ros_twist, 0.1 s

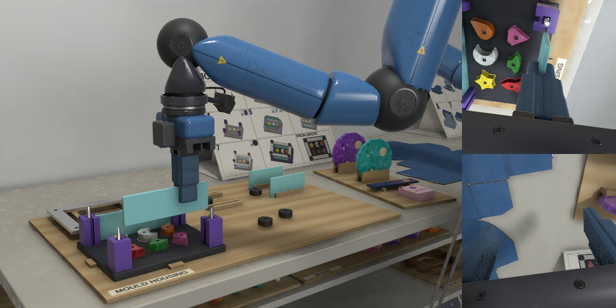R 485 -271 142, 0 0 -100, 0 100 0, 94. L 323 523 115, 0 0 -100, -100 6 0, 4. Base. Camera -318 960 345, 76 -62 -21, -63 -77 1

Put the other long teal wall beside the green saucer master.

right_twist: {linear: {x: 0.000, y: 0.000, z: 0.000}, angular: {x: 0.00, y: 0.00, z: 0.00}}
right_gripper: {position: 0.094}
left_twist: {linear: {x: 0.000, y: 0.002, z: -0.028}, angular: {x: 0.00, y: 0.00, z: 0.00}}
left_gripper: {position: 0.000}
cmd_vel: {linear: {x: 0.000, y: 0.000}, angular: {z: 0.00}}
